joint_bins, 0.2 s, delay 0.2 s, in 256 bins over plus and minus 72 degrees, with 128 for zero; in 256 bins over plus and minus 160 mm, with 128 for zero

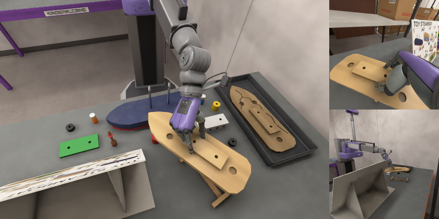R joints -6 83 214 -24 -41 77, 894 55 132, 37 31 -87, 66 -75 1, 21, tips 16 18 122, 15 77 123, 7 33 70, -8 28 65, -17 31 56. Torso joints 709. Base. Camera 1102 -80 574, -61 11 -79, 17 99 1

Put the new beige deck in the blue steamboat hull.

131 130 112 142 129 108 17 129 128 128 128 128 128 128 128 128 128 128 128 128 128 128 128 128 128 128
